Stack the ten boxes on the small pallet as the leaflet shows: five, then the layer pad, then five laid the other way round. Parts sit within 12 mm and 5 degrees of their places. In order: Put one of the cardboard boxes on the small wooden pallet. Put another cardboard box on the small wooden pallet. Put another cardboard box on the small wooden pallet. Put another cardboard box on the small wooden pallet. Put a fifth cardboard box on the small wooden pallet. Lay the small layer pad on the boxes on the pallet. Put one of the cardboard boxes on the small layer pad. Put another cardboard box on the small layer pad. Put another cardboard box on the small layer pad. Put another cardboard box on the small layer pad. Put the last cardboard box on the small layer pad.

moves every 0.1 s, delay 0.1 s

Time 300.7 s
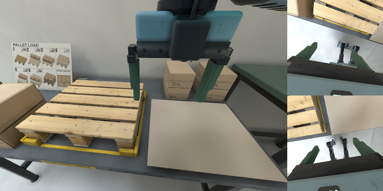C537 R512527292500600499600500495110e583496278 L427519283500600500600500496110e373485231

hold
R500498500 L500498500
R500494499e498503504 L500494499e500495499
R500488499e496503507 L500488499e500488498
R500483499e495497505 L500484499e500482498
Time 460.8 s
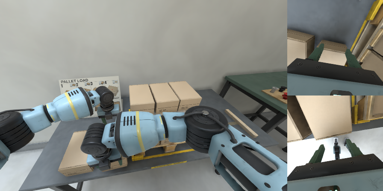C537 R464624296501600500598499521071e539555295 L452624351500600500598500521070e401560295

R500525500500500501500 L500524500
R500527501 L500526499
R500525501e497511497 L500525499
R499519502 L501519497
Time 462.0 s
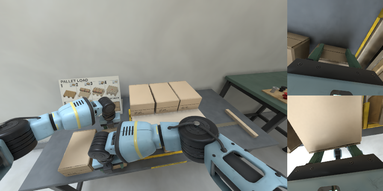C537 R463638298500600499598500521071e537563292 L452638349500600501598500522070e401567293

R500478510 L505478489
R502460511501499500500 L507461490499500499500
R504448511501498500500e508469508 L508452490499499500500
R505443511e509465508 L509446490
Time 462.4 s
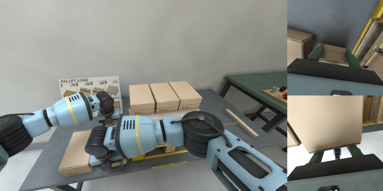C537 R464627297501600499598499521071e539559293 L452626348500600501597500523070e399563293

R505442511501498500500e509467506 L510446489499499499500
R506442511501498500500e509469505 L510446489498499499500
R506442511501498501500e509469503 L510445489498499500500e500474504
R507443510501497501500 L511446489499499500500e503475504
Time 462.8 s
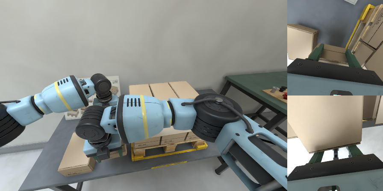C537 R467604297501600499597499524071e543545296 L454602348500600501597500525070e398553294

R509443510501497500500 L513446489499498499500e505476504
R514445509501496500500 L516448488499497499500e508475505
R518447509501495501500 L519449487499496499500
R524451508501493501500 L523452485499494500500e514473505
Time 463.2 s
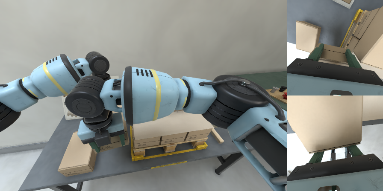C537 R472581297501600499596499528071e547533297 L457580347500600501596500529070e400542296

R529458508500492501500 L526459484499493499500e513470503
R537471508500490500500 L532473482500491499500e515478504
R544485507501488501500e544496500 L537487480500489499500e517489505
R549492507501487501500 L542494479499488499500
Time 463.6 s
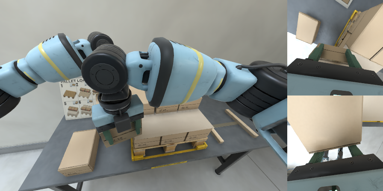C537 R491567296501600500590499543071e566525297 L467567343499600501590500544070e408531299

R551495507500486501500e553492492 L544495478499488499500
R550498506500486501500e552496489 L545499476500487499500
R549499506500486501500e549504487 L545501476500487499500
R548505506500486501500e548513485 L546506475500488498500
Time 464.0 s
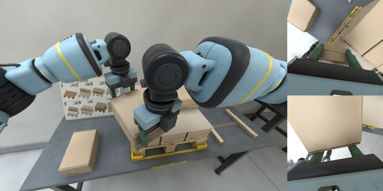C537 R512568296501600500581499558071e583525294 L480567338499600500580501559071e414530301

R547508507500486501500e546514482 L547508476500488498500
R546510506500486501500e543514479 L548511475500487498500
R545511506500486501500e542516476 L549512475500487498500
R545511506500486501500e541514472 L550513474501487498500
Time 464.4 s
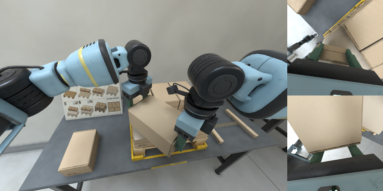C537 R535573296502600500568499574072e606531285 L495572331499600499567501575071e425531303

R544511506500486502500 L550512474501487498500
R544512506499485502500 L551512474501487498500
R544512506499485501500 L553512474501486497500
R543512506499485501500 L554513473501486497500e542503497
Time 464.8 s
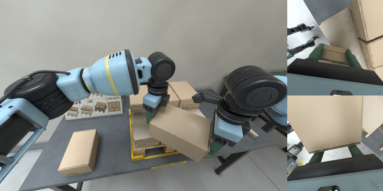C537 R558579297502600500551499586072e625538269 L512579324498600499550502587071e438534304

R540512505499485502500 L553512474501486497500e543501495
R533510504499487502500 L548509476502488497500
R522507504499490501500 L540505480502491498500
R506503503499494501500 L527501487502495498500
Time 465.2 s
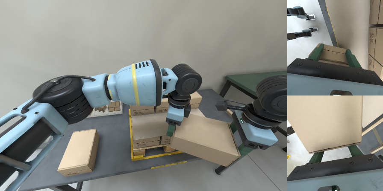C537 R578585298501600500534499594072e636542252 L528585316498600499533502595071e452536302

R494499502
hold
hold
hold
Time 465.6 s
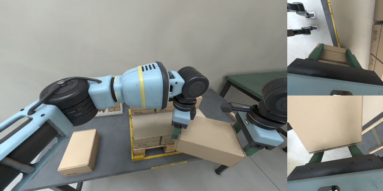C537 R581586299502600500531499595072e638542248 L530586315498600499530501595071e456536301

hold
hold
B500499501
B501498503
B501496504
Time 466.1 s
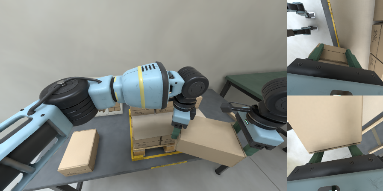C537 R581586299502600501531499595072e638542248 L530586315498600499530501595071e456536301

B500495505
B500495506
L512496493 B501495506
B501494507
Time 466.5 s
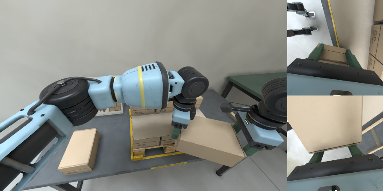C537 R581586299502600501531499595072e637542248 L530586315498600499530501595071e456536302

B501493508
B501492509
B501491510
B501491510
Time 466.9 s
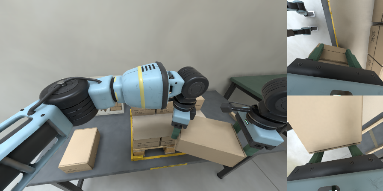C537 R581586299502600500531499595072e638542249 L530586315498600499530501595071e456536301

B501491510
B501490511
B501490512
B501490512
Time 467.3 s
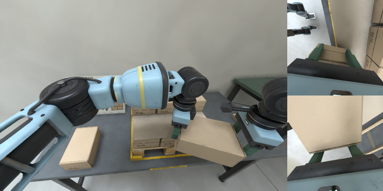C537 R581586299502600500531499595072e637542248 L530586315498600499530501595071e456536302

B502490512
B502489512
B501489512
B501490512
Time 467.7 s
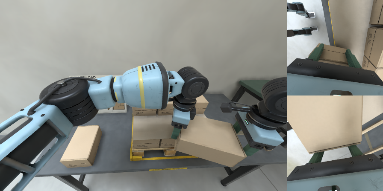C537 R581586299502600500531499595072e638542248 L530586315498600499530501595071e456536301

B501490511
B501490511
B501490511
B502491511
